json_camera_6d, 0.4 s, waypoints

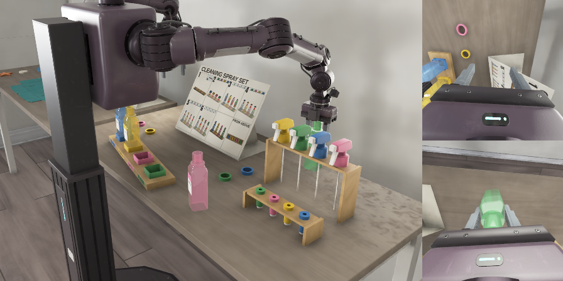R 365 -9 1430, 0 92 40, 74 26 -62, 50. L -163 -290 1782, 0 92 40, 88 -19 43, 80. Base. Camera 679, 0 -92 -40
{"right": {"position": [0.365, -0.009, 1.430], "rotation": [0.670, -0.299, 0.679, 0.742, 0.264, -0.616], "gripper": 0.050}, "left": {"position": [-0.163, -0.290, 1.782], "rotation": [-0.475, -0.349, 0.808, 0.880, -0.193, 0.434], "gripper": 0.080}, "base": [0.000, 0.000, 0.000]}

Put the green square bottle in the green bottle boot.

{"right": {"position": [0.332, -0.045, 1.421], "rotation": [0.585, -0.325, 0.743, 0.811, 0.230, -0.538], "gripper": 0.040}, "left": {"position": [-0.163, -0.290, 1.782], "rotation": [-0.475, -0.349, 0.808, 0.880, -0.193, 0.434], "gripper": 0.080}, "base": [0.000, 0.000, 0.000]}
